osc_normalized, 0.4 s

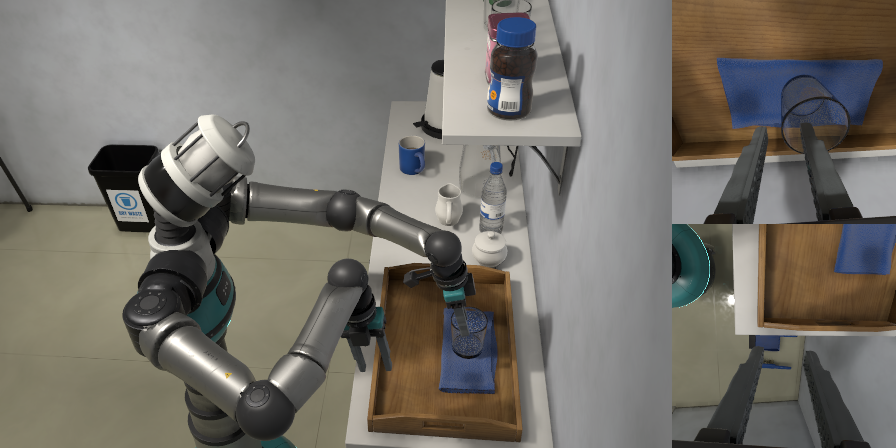R 393 -107 204, 17 0 -99, 98 -2 17, 39. L 564 71 139, 21 7 -98, -9 99 5, 32. Camera 507 -996 1285, -14 76 -63, 99 13 -7

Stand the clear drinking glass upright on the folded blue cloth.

[0.000, 0.000, 0.000, 0.000, 0.000, 0.000, 0.01, -0.369, 0.039, 0.309, 0.004, 0.003, -0.001, -0.25]
